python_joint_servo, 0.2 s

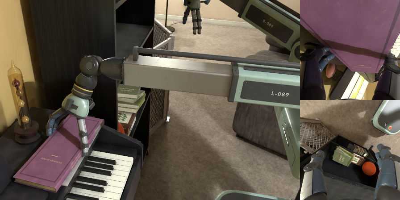R joints 35 107 169 0 -106 -155, 511 -500 488, 0 0 -100, -50 87 -1, 126, tips 0 -75 146, 12 74 147, -12 74 147. L joints 2 90 277 -25 -72 -20, 818 288 349, 29 41 -86, -90 41 -11, 126, tips 0 94 135, 12 -55 148, -12 -47 147. Torso joints 590. Camera 431 952 954, 15 -84 -53, -98 -20 4
right.servo_j([0.619, 1.860, 0.169, -0.001, -1.854, -2.710])
right.gripper.move(0.126)
right.move_thumb(0.000, -0.075, 0.146)
right.move_index(0.012, 0.074, 0.147)
right.move_middle(-0.012, 0.074, 0.147)
left.servo_j([0.026, 1.565, 0.277, -0.436, -1.257, -0.352])
left.gripper.move(0.126)
left.move_thumb(0.000, 0.094, 0.135)
left.move_index(0.012, -0.055, 0.148)
left.move_middle(-0.012, -0.047, 0.147)
torso.move(0.590)

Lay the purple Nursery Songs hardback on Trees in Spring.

left.servo_j([0.029, 1.562, 0.275, -0.428, -1.244, -0.361])
left.move_thumb(0.000, 0.108, 0.122)
left.move_index(0.012, -0.060, 0.148)
left.move_middle(-0.012, -0.064, 0.146)
